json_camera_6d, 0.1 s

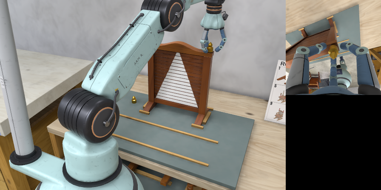R 286 -201 1140, 3 86 50, 23 48 -84, 42, tips 0 -29 146, 25 15 147, -25 15 146. Base. Camera 787, -3 -86 -50
{"arm": {"position": [0.286, -0.201, 1.140], "rotation": [0.973, -0.138, 0.186, 0.230, 0.483, -0.845], "gripper": 0.042, "thumb": [0.000, -0.029, 0.146], "index": [0.025, 0.015, 0.147], "middle": [-0.025, 0.015, 0.146]}, "base": [0.000, 0.000, 0.000]}

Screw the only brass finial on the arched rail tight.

{"arm": {"position": [0.288, -0.202, 1.139], "rotation": [0.762, -0.342, 0.550, 0.647, 0.367, -0.668], "gripper": 0.042, "thumb": [0.000, -0.028, 0.146], "index": [0.025, 0.015, 0.147], "middle": [-0.024, 0.015, 0.146]}, "base": [0.000, 0.000, 0.000]}
